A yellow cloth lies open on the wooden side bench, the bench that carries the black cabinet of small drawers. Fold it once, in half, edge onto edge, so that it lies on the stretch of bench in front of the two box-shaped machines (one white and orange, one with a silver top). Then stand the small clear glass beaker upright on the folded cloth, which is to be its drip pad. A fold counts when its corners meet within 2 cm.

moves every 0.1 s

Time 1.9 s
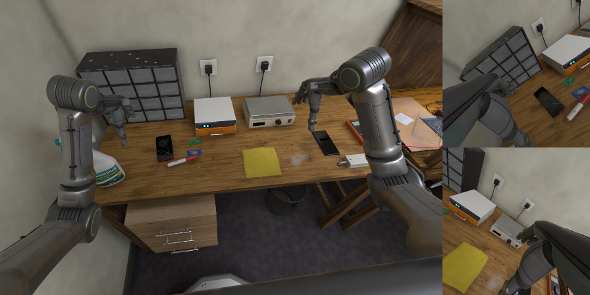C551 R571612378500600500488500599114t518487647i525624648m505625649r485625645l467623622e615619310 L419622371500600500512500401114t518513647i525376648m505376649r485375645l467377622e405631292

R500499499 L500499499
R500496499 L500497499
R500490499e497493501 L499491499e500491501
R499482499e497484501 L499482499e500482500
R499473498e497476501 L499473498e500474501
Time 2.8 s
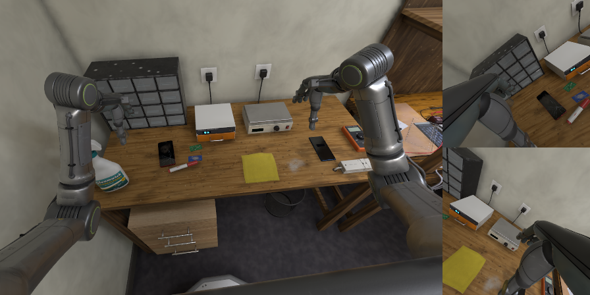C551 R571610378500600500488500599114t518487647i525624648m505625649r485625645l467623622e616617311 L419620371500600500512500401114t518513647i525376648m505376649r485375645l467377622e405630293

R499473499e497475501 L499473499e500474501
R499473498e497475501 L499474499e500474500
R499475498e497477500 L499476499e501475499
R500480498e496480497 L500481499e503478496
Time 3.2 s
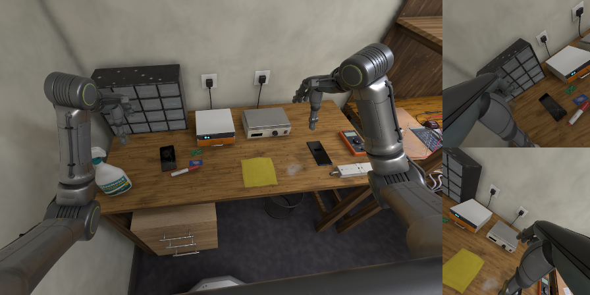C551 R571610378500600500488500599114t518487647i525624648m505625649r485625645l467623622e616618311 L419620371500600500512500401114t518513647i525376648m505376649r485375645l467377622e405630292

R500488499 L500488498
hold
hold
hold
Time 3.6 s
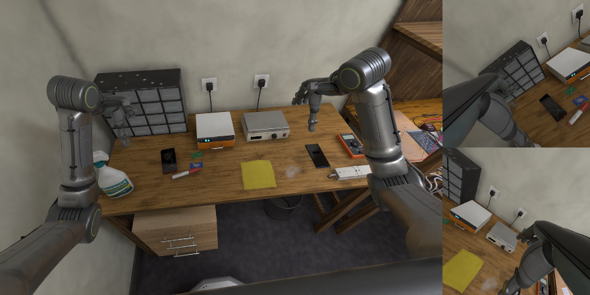C551 R571612378500600500488500599114t518487647i525624648m505625649r485625645l467623622e615619310 L419622370500600500512500401114t518513647i525376648m505376649r485375645l467377622e405631292

hold
hold
hold
Rr500499500
Ri501500500m501500500r500479501l500494503
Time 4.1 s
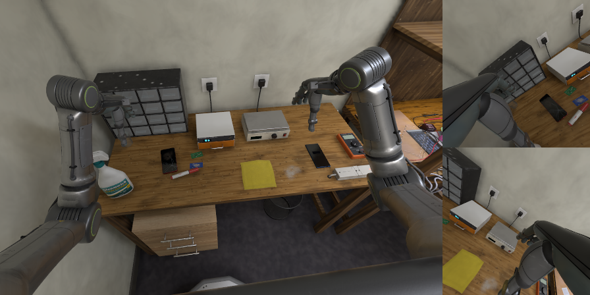C551 R571612378500600500488500599114t518487647i525624648m505625649r485624645l467623623e615619310 L419622370500600500512500401114t518513647i525376648m505376649r485375645l467377622e405631292

Ri502500500m502500500r501444487l503463507
Ri503500500m502500500r503428452l508430486
Rm502500500r503451440l508434452 L499499499
Rr502482456l504467446
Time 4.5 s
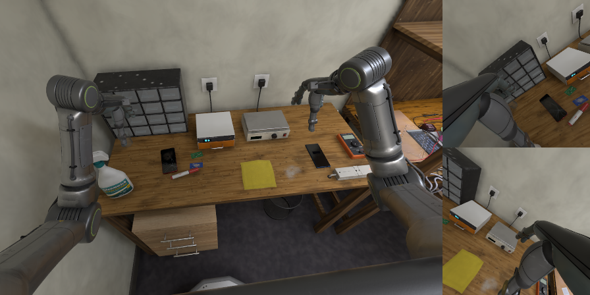C551 R571612378500600500488500599114t518487647i528624648m507625649r488549600l474551607e615619310 L419622370500600500512500401114t518513647i525376648m505376649r485375645l467377622e405631291

Rl501495468
Rr500500497
R499500499t500501501i500496501m500499500r500500494l501500495
R494509499500497500500t500505501i500493501m500495500
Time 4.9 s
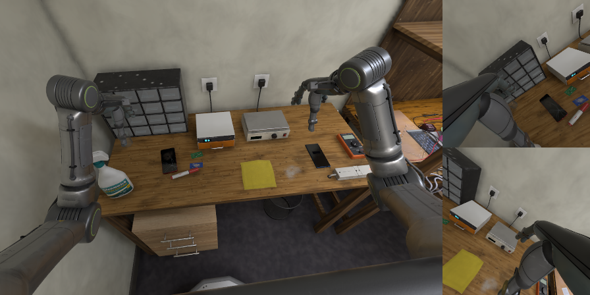C551 R571612378500600500488500599114t518488647i528621649m508624649r488547581l475546573e615619310 L419622370500600500512500401114t518513647i525376648m505376649r485375645l467377622e405631292

R488520500500494500500t500508501i500490500m500492500r500500496
R481535501500490500500t500509501i500490500m500490500
R476545503500488500500t500510500i500490500m500490500
R472553503501486500500t500510500i500490500m500489500
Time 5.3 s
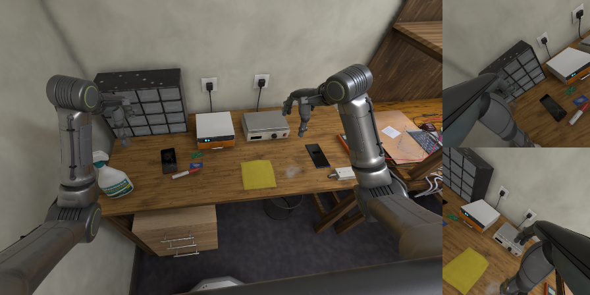C551 R564625379500600499476501597091t518500648i528608649m508611649r488547579l475546571e609627305 L419622371500600500512500401114t518513647i525376648m505376649r485375645l467377622e405631292

R471555503501485500500t500510500i500490500m500489500
R470556503501485500500t500510500i500490500m500489500
R470557503501485500500t500511500i500490500m500489500
R470557503501485500500t500510500i500489500m500489500
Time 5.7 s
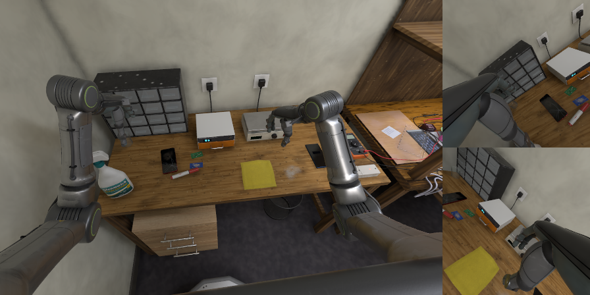C551 R554645381500600499459501591064t518513648i528594649m507597649r488547579l475546571e596639297 L419622371500600500512500401114t518513647i525376648m505376649r485375645l467377622e405631292

R471557503501484500500t500510500i500489500m500489500
R471557503501484500500t500510500i500489500m500490500
R471557503501484501500t500509500i500494500m500490500
R471557503501485501500t500510500i500494500m500495500
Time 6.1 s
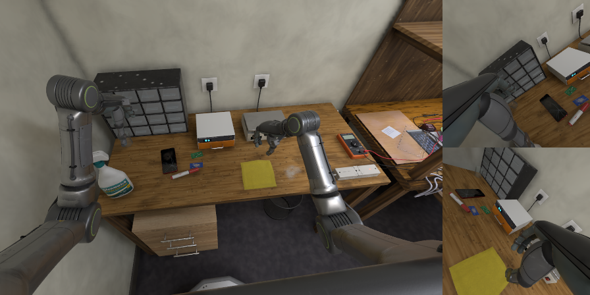C551 R544665382500600499442501581040t518525648i528583649m507584649r488547579l475546571e585645291 L419622371500600500512500401114t518513647i525376648m505376649r485375645l467377622e405631292

R471556503501485501500t500504500m500495500
R472554503501486500500t500504500m500497500
R473551503501486500500t500502499i500498499
R478541503501489500500t500508498i500497499m500497499r500501498l500501498
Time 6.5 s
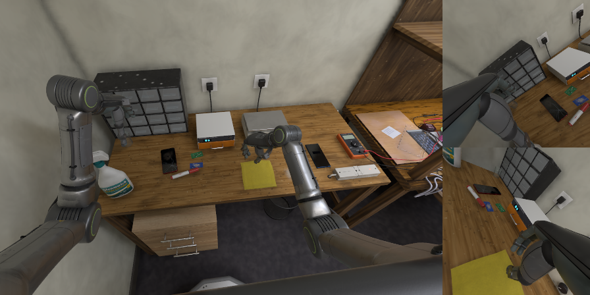C551 R534684383501600499429501570031t518531648i528578649m507580649r488547579l475546571e575648288 L419622371500600500512500401114t518513647i525376648m505376649r485375645l467377622e406631292

R484531502501491501500t500501500i500501500m500499500r500501500l500501500
R491517501t500503500i500499500m500498500r500500499
Rt500498501i500502501m500501501r500500501l500499501
R499501499i500501500m500501500
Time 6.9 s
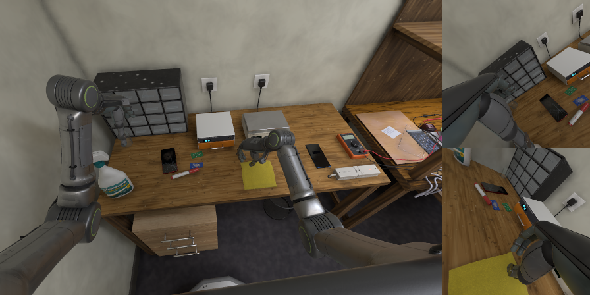C551 R531690384500600500425500566028t518533648i528579649m507579649r488548578l475547571e572648289 L419622370500600500512500401114t518513647i525376648m505376649r485375645l467377622e406631292

hold
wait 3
R501498499
hold
hold
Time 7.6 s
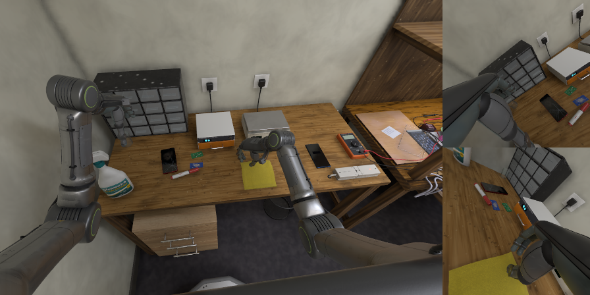C551 R531690384500600500425500566029t518532648i528579649m507580649r488548578l474546571e572648288 L419622371500600500512500401114t518513647i525376648m505376649r485375645l467377622e405631292

R500498499
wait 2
R500507501
R500516502500499500500
R500520503
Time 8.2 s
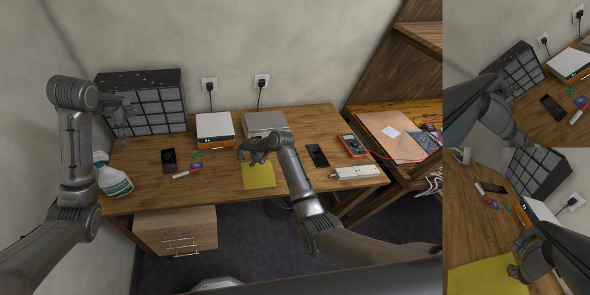C551 R531691385500600500425500566030t518532648i528579649m507580649r488548578l474546571e572648289 L419622371500600500512500401114t518513647i525376648m505376649r485375645l467377622e405631292

R499517502
R500513501
R500511499
R500507499
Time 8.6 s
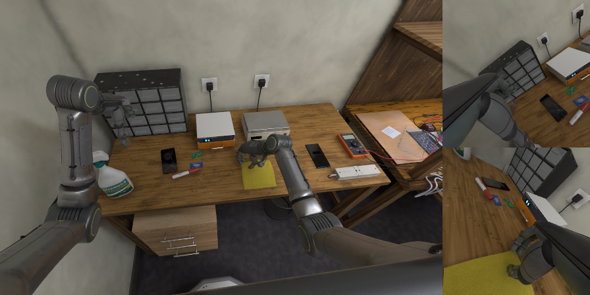C551 R531698385500600500424500565030t518532648i528579649m507580649r488548578l474546571e571648289 L419622370500600500512500401114t518513647i525376648m505376649r485375645l467377622e406631292

hold
hold
hold
Rt500502500m500499500
R501501498t500505500i500497500m500496500
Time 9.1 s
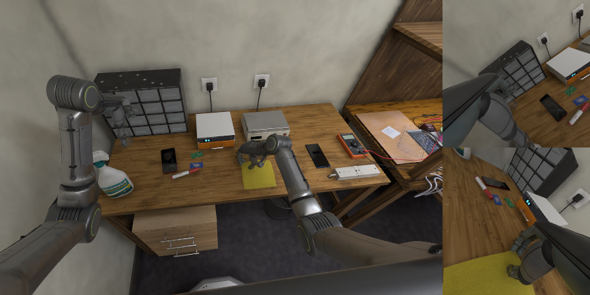C551 R531698386500600500424500565029t518532648i528579649m507579649r488548578l474546571e571648290 L419622371500600500512500401114t518513647i525376648m505376649r485375645l467377622e406631292

Rm500496500
Rt500506500i500496500m500495500
Rt500505499i500496500m500495500
Rt500505499
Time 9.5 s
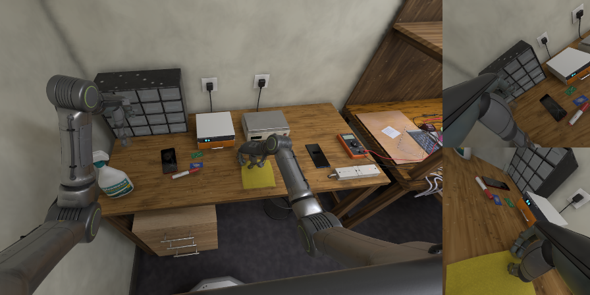C551 R531698386500600500424500565020t518537648i528575649m507574649r488548578l474546571e571648289 L419622371500600500512500401114t518513647i525376648m505376649r485375645l467377622e405631292

Rt500505500i500496500m500495500
Ri500496500m500495500
Rt500504500i500496500m500495500
Rt500505500i500496500m500495500
